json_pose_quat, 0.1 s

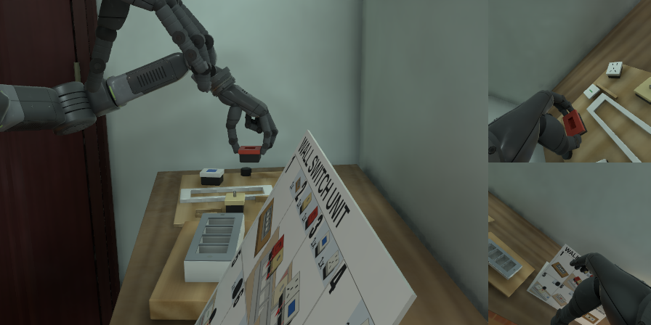R 435 -162 334, 0 0 -100, 100 0 0, 96, tips 15 -12 123, 21 106 124, 4 106 125, -13 107 122, -28 104 102. L 575 503 93, 0 0 -100, -98 20 0, 42, tips 15 -18 124, 24 -75 126, 6 -75 125, -10 -41 57, -22 -41 52. Base. Camera 507 -849 422, 4 97 -26, 100 -5 -3
{"right": {"position": [0.435, -0.162, 0.334], "rotation": [0.000, -0.707, -0.707, 0.002], "gripper": 0.096, "thumb": [0.015, -0.012, 0.123], "index": [0.021, 0.106, 0.124], "middle": [0.004, 0.106, 0.125], "ring": [-0.013, 0.107, 0.122], "little": [-0.028, 0.104, 0.102]}, "left": {"position": [0.575, 0.503, 0.093], "rotation": [0.000, 0.634, -0.774, 0.002], "gripper": 0.042, "thumb": [0.015, -0.018, 0.124], "index": [0.024, -0.075, 0.126], "middle": [0.006, -0.075, 0.125], "ring": [-0.010, -0.041, 0.057], "little": [-0.022, -0.041, 0.052]}, "base": [0.000, 0.000, 0.000]}

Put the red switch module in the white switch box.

{"right": {"position": [0.434, -0.162, 0.334], "rotation": [0.000, -0.707, -0.707, 0.001]}, "left": {"position": [0.566, 0.459, 0.105], "rotation": [0.001, 0.636, -0.772, 0.000], "gripper": 0.028, "thumb": [0.016, -0.032, 0.122], "index": [0.023, -0.068, 0.125], "middle": [0.006, -0.069, 0.123], "ring": [-0.010, -0.042, 0.056], "little": [-0.021, -0.040, 0.052]}}
